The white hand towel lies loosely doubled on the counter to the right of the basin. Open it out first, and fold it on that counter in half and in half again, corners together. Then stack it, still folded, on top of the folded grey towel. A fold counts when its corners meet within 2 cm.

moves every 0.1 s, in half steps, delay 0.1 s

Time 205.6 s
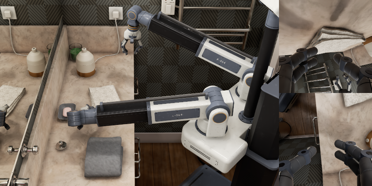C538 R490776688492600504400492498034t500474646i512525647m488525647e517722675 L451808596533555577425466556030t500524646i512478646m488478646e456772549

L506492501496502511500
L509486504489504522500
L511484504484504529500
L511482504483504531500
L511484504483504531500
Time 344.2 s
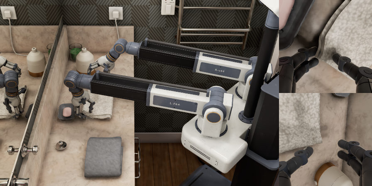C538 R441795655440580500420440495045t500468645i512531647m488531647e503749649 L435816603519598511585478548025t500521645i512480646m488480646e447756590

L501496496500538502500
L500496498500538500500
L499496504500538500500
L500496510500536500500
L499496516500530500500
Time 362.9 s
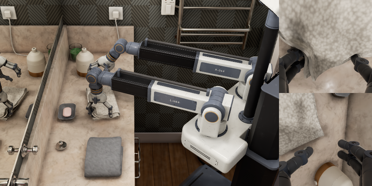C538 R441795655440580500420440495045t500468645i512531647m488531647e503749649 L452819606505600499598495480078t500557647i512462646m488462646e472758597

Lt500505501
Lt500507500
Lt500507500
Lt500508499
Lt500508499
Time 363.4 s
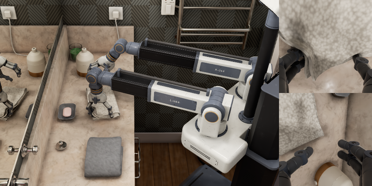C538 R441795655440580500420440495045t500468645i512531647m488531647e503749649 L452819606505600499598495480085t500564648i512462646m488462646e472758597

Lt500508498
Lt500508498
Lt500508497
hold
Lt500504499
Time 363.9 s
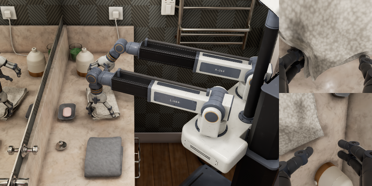C538 R441795655440580500420440495045t500468645i512531647m488531647e503749649 L452819606505600499598495480096t500575645i512462646m488462646e472758597

hold
R502498498498502500500t500504500i500495500m500495500
R504498499492510498500t500505500 L504500499500502498500t500499500
R508498500488520498500t500505500i500495500m500495500 L504500499500504498500
R511498498484528497500t500505500i500495500m500495500 L506500499500506500500t500499500
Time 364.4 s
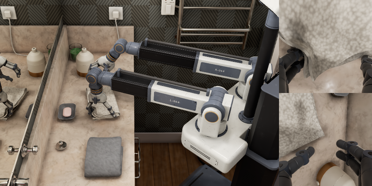C538 R442796655441581500419441503037t500472645i512527647m488526647e503749649 L452819605506600499597494479098t500577645i512462646m488462646e472758597

R511498498482532496500t500504499i500496499m500496499 L507500497500506500500
R509498498481532494500t500513496i500489497m500489497 L507500497500506500500
R509498498481532494500t500504499i500497499m500497499 L505500497500506500500
R511498498480532496500t500509497i500492498m500492498 L506500499500506500500
R510496500482532496500t500494503i500504502m500504502 L506500499498506498500
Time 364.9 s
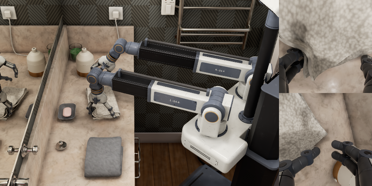C538 R444796655445583503423448536020t500481643i512519645m488519645e502748648 L453819605505600499596495473098t500577645i512462646m488462646e473758596

R510496500482530496500t500494502 L506500499498506498500
R509498498480530496500 L505500497500508500500
R511500498480532496500 L507500497500508500500
R511500498482532496500t500499500i500501500 L507500497500506500500
R511502498482532496500m500501500 L507500497500506500500
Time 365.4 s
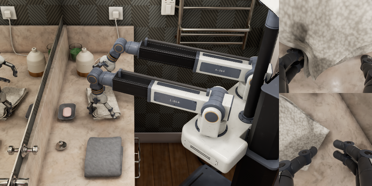C538 R446796654449586504435459564029t500476645i512523647m488522647e502747647 L453819605505600499595494468098t500577645i512461646m488462646e473758596

R513504499482532496500 L507500497500508500500
R513506499482532496500 L507500497498508498500
R513508499482532498500 L507500497498508498500
R513510499482532498500 L507500497500508500500
R515510499482532498500 L507500497500510500500
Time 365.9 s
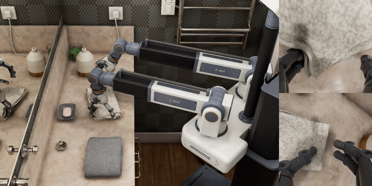C538 R449799654452588504456472586030t500476645i512523647m488523647e503748647 L454819604505600498592494462098t500577645i512461646m488462646e474758596

R515510497482532498500 L507500497500510500500
R513510497484532499500 L507500497500508500500
R511508498486528497500 L507500497500506500500
R510506500488522498500 L507500497498506500500
R506502499492512498500
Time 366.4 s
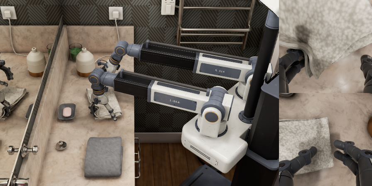C538 R451802654455589504480486597030t500476645i512523647m488523647e504750646 L455819604505600498590495456098t500577645i512461646m488462646e475758595

hold
hold
hold
R503512495500488498500 L500496500496500489500
R506530489501476494500 L500492502490500479500
R507542485502466492500 L497490504487500473500
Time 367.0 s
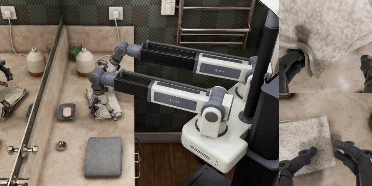C538 R452803653455589502478487597030t500476645i512523647m488523647e504750647 L455819603507600497589492455098t500577645i512461646m488462646e474758596

R505542485500466492500 L497488504487500473500
R504540489499474494500 L498492502490500479500
R506534493501486496500 L500494502492502488500
R513524495502500492500
R524516493502510488500 L504498501498500498500
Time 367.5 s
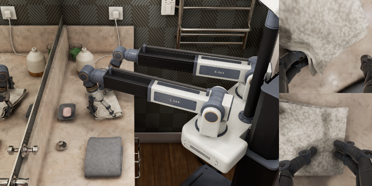C538 R453815650462592493455489589030t500476645i512523647m488523647e501759648 L454817604526596487585471457098t500577645i512462646m488462646e462758602

R535508489504518480500
R544502487503524476500
R546500483503526474500 L502498498
R547496481503526474500t500499501
R534480485502520480500
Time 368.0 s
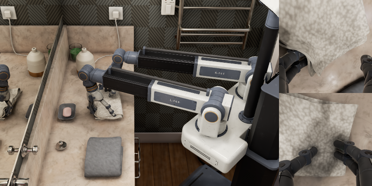C538 R463817647479598501471493595029t500477645i512523647m488523647e500757641 L454817604526596487585471457098t500577645i512462646m488462646e461758602

R516464493500512492500
R488460508500504508500
R468466518499502522500
R452474525500502531500
R448480526501502535500
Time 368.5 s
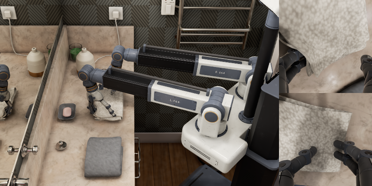C538 R461810648475597502479492597030t500475646i512523647m488523647e501752643 L454817604526596487585471457098t500577645i512462646m488462646e461758602

R454484523502500531500
R466488517501500525500
R481492510501500515500
hold
R502496500500500502500
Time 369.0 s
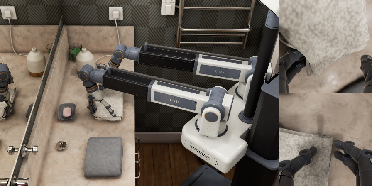C538 R451807652457590503481487597030t500475646i512523647m488523647e502753645 L454817604526596487585471457098t500577645i512462646m488462646e461758602

hold
Lt500495501
Lt500488503
Lt500485503
Lt500484502
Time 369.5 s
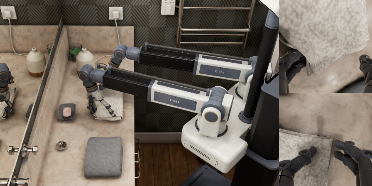C538 R451807652456590503481488597030t500475646i512523647m488523647e503753645 L454817604526596487585471457090t500569647i512463646m488462646e461758602

Lt500485501
Lt500485500
Lt500486498
Lt500486497
hold
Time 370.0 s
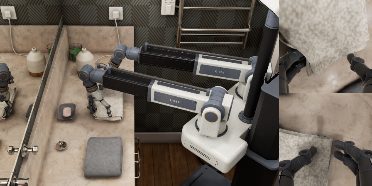C538 R451807652456590503481488597030t500475646i512523647m488523647e503753645 L454817604526596487585471457069t500549648i512463646m488462646e461758602

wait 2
Lt500499500
hold
R502498498 L502496500500498500500
R494508499500498502500 L506492501502488502500
R486516499501496506500 L507488504501476504500
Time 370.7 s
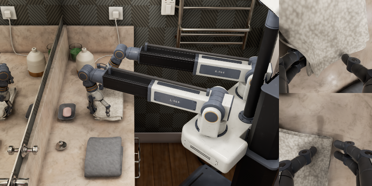C538 R450808652456590503481488597030t500475646i512523647m488523647e502754645 L454817604526596488587471460060t500539645i512463646m488462646e462758602

R484522501501496506500 L507486506503468507500
R489522502501496504500 L507488508502466509500
R496520501 L506490509502464511500
R500518500 L506494509502466511500
R502516498 L506496509502470511500
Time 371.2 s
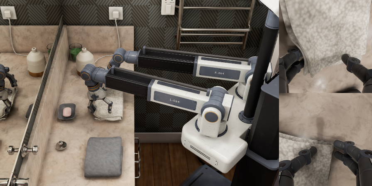C538 R447814652453588502479486597030t500475646i512523647m488523647e501760646 L455815607521598497597479487060t500539645i512462646m488462646e466755599

R502512498 L507496506502476509500
L504496503501486504500
L502496500
R502498500
hold
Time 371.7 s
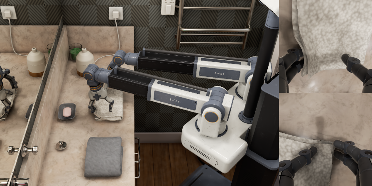C538 R447816652453588502479486597030t500476646i512523647m488523647e501762646 L456815607518598500598482498060t500539645i512462646m488462646e468755598

hold
Rt500500499
R502498498500498500500t500506500i500495500m500494500 Lt500495500i500505500m500505500
R503496496502494500500 L500498500
R503496495504492501500i500495500 L498498500t500495500i500505500m500505500
R502496492506492501500t500505500i500494500m500494500 L496498499t500495500i500505500m500505500
R502498490508490500500t500506500i500495500m500494500 L494498499t500495500i500505500m500505500
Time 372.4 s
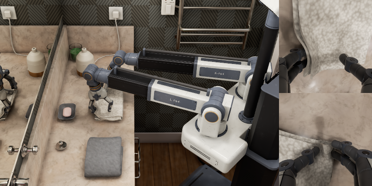C538 R447816652453588502475485596020t500481646i512518647m488518647e501762646 L455815607518598500598482498051t500534645i512467646m488467647e468755598

R502498492508488500500t500506500i500494500m500494500 L494498499t500495500i500505500m500505500
R504496493508484500500t500506500i500494500m500494500 L496498501t500495500i500505500m500505500
R504496493510482500500t500506500i500494500m500494500 L496498501t500495500i500505500m500505500
R502494492512480501500t500506500i500494500m500494500 L496498499t500495500i500505500m500505500
R502496492515476499500t500506499i500494499m500493499 L496498499t500495500i500505500m500505500
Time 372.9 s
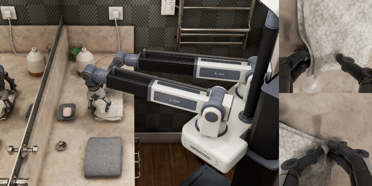C538 R448816649453588503462477590004t500489646i512511647m488510647e501762643 L453815608518598500598482498036t500527645i512474646m488474647e466755598

R502496492515476499500t500507499i500493499m500493499 L496498499t500495500i500505500m500505500
R504496493512480501500t500502499i500493499m500492499 L496498501t500495500i500505500m500505500
R503496496508488500500i500493499m500497499 L496498499t500495500i500505500m500505500
R502496498i500492498 L496498499t500495500i500505500m500505500
Rt500516493i500489494m500488494 L494498499t500495500i500505500m500505500
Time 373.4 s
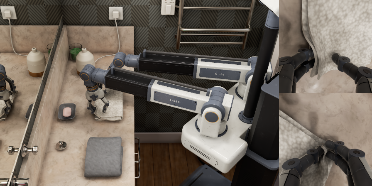C538 R448815648453588504448469580001t500489647i512507648m488508648e501761641 L452816607518598500598482498020t500519645i512481647m488481647e464756598

Rt500527485i500481489m500479489 L494498501t500495500i500505500m500505500
Rt500535478i500474484m500472484 L496498501t500495500i500505500m500505500
L496498499t500495500i500505500m500505500
L496498499t500495500i500505500m500505500
L496498499t500495500i500505500m500505500
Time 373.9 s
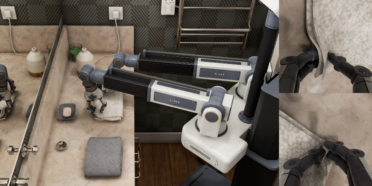C538 R448815648453588504449469580000t500492646i512505647m488507647e501761641 L450816608518598500598482498007t500512646i512488647m488488647e462756598

L496496499t500495500i500505500m500505500
L496496499t500495500i500505500m500505500
Lt500494500i500506500m500506500
L500498500t500498499i500507499m500507499
Li500508499m500508499
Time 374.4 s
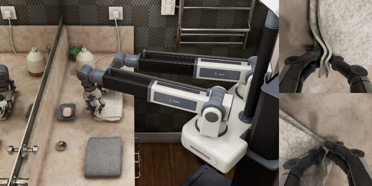C538 R448815648453588504449469580000t500492646i512505647m488507647e501761641 L449816608518598500598482498002t500510648i512491648m488492648e461756598

Lt500494498i500505498m500504498
Lt500481492i500512494m500512494
Lt500470483i500520488m500520488
Lt500464476i500527484m500527484
hold
Lt500466477
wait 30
R504494499 L504494501
R510480500 L510478500
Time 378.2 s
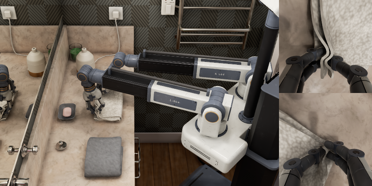C538 R448815648453588504449469580000t500492646i512505647m488507647e501761641 L449816608518598500598482498000t500509646i512493647m488494647e461756598

R520462500 L520462500
R533448501 L533450501
R541446500 L541448500
R545444501 L545446501
R549448502 L549450502
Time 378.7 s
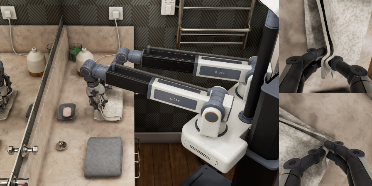C538 R454805648453588504449469580000t500492646i512505647m488507647e509752641 L455806608518598500598482498000t500509646i512493647m488494647e469747598

R551448501 L551452503
R551452501 L553454501
R553452501 L555456501
R557458502 L557460502
R559468502 L561470503
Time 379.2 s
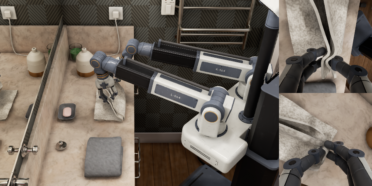C538 R467793648453588504449469580000t500492646i512505647m488507647e522742641 L468795608517598500598483498000t500509646i512493647m488494647e481738598

R559482502 L563482501
R549492500 L555496501
R535498499 L541502500
R518500500 L522502501
hold
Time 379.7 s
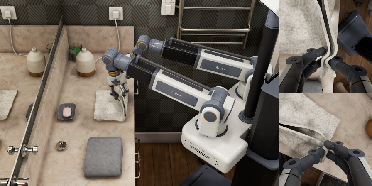C538 R479790649453588504449469580000t500492646i512505647m488507647e532741641 L481793608518598500598482498000t500509646i512493647m488494647e492737597

hold
hold
hold
hold
hold
R482496498 L480494498
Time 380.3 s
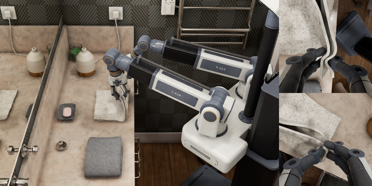C538 R479790649453588504449469580000t500492646i512505647m488507647e532741641 L481793608518598500598482498000t500509646i512493647m488494647e492737597

R460494498 L458494497
R441502498 L439502497
R435512499 L435512497
R435522499 L437522497
R439530499 L443530498
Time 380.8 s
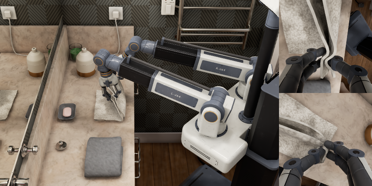C538 R465793648453588504448469580000t500492646i512505647m488507647e518742641 L467795608518598500598482498000t500509646i512493647m488494647e478739598

R445542499 L449538497
R451548500 L456544497
R460550498 L462546496
R465548499 L468546497500500502500
R474548499 L476544499
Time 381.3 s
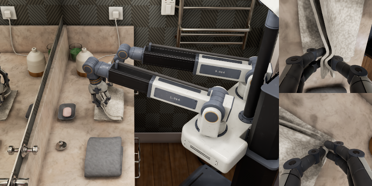C538 R453804648454588504448469580000t500492646i512505647m488507647e507751641 L456806607518598500598482498000t500509646i512493647m488494647e469746598

R480544500 L482540500
R486538499 L488534499
R492528498 L492526498
R498516500
L502502498
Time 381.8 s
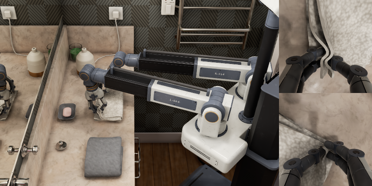C538 R448815648453588504448469580000t500492646i512505647m488507647e502760641 L451816607518598500598482498000t500509646i512493647m488494647e464755598

R502496500
hold
hold
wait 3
R502496502492512500500t500531479i500476486m500473485 L500498502t500467478i500526485m500525485
R501496506484524501500t500520487i500486491m500484491 L497498504t500478486i500515491m500515491
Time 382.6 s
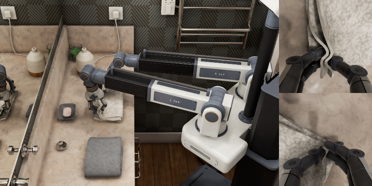C538 R448815648453588504451470582000t500492646i512505647m488507647e502761641 L451816607518598500598482498000t500509646i512493647m488494647e464756598

R502496511483528503500t500497497i500507498m500505498 L497498504t500502496i500494498m500494498
R502498509485524501500t500480500i500522500m500520499 L496498501t500519499i500480499m500479499
R503498507487520501500t500477501i500525501m500523500 L496498501t500523500i500477500m500477500
R500496508489518502500t500478501i500522501m500520501 L496498499t500522501i500479501m500479501
R502496509492514500500t500489500i500510500m500509500 L496498499t500509500i500491500m500491500
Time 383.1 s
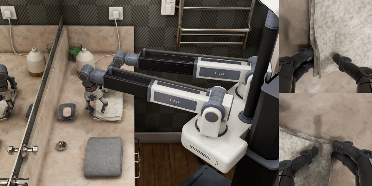C538 R448815650453588502469481593038t500472645i512527647m488527647e502761644 L450816608518598500598482498039t500529645i512473646m488473646e462756599

R502496509494512501500t500494500i500502500m500502500 L496498499t500502500i500498500m500498500
R502496509494510501500 L494498501
R502496509494510501500 L494498499t500499500
R502496511496508501500t500499500 L492498498
R502498511496506499500t500502500 L492498498
